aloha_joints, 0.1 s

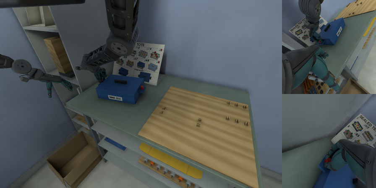R joints 34 -11 -85 48 -7 -55 82, 458 150 72, 4 -3 -100, 99 13 4, 7, tips 15 34 124, 24 57 124, 6 56 124, -10 43 56. L joints -39 59 -17 110 55 -16 -26, 248 311 97, 0 0 -100, -74 67 0, 96, tips 15 12 123, 21 -106 124, 4 -106 125, -13 -107 122. Torso joints 611. Base. Camera -242 -350 532, 77 23 -59, 26 -97 -5
[-0.682, 1.029, -0.301, 1.912, 0.956, -0.276, -0.461, 1.00, 0.015, 0.012, 0.123, 0.021, -0.106, 0.124, 0.004, -0.106, 0.125, -0.013, -0.107, 0.122, 0.588, -0.190, -1.489, 0.838, -0.128, -0.965, 1.432, 0.07, 0.015, 0.034, 0.124, 0.024, 0.057, 0.124, 0.006, 0.056, 0.124, -0.010, 0.043, 0.056, 0.611, 0.000, 0.000, 0.000]

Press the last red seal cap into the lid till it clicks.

[-0.687, 1.033, -0.297, 1.915, 0.957, -0.276, -0.459, 1.00, 0.015, 0.012, 0.123, 0.021, -0.106, 0.124, 0.004, -0.106, 0.125, -0.013, -0.107, 0.122, 0.585, -0.202, -1.491, 0.807, -0.130, -0.946, 1.439, 0.00, 0.018, 0.058, 0.115, 0.022, 0.049, 0.122, 0.006, 0.047, 0.120, -0.010, 0.043, 0.056, 0.610, 0.000, 0.000, 0.000]
